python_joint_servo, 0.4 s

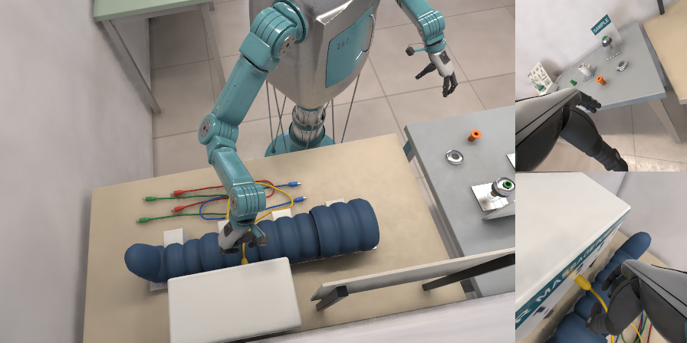R joints -4 47 35 98 25 -108 101, 307 -637 1021, 34 16 -93, -49 -81 -32, 16, tips 17 25 106, 17 69 107, 6 44 74. L joints -13 41 -13 132 12 -70 37, 340 271 932, 0 0 -100, -100 0 0, 96, tips 15 12 123, 21 -106 124, 4 -106 125. Torso joints 430. Base. Camera 523 -715 1928, -36 26 -90, 70 71 -7
right.servo_j([-0.072, 0.824, 0.612, 1.709, 0.444, -1.879, 1.757])
right.gripper.move(0.016)
right.move_thumb(0.017, 0.025, 0.106)
right.move_index(0.017, 0.069, 0.107)
right.move_middle(0.006, 0.044, 0.074)
left.servo_j([-0.232, 0.720, -0.232, 2.310, 0.215, -1.225, 0.654])
left.gripper.move(0.096)
left.move_thumb(0.015, 0.012, 0.123)
left.move_index(0.021, -0.106, 0.124)
left.move_middle(0.004, -0.106, 0.125)
torso.move(0.430)
base.move(0.000, 0.000, 0.000)

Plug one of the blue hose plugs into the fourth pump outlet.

right.servo_j([-0.249, 0.763, 0.678, 2.008, 0.460, -1.920, 1.705])
right.gripper.move(0.017)
right.move_index(0.017, 0.068, 0.107)
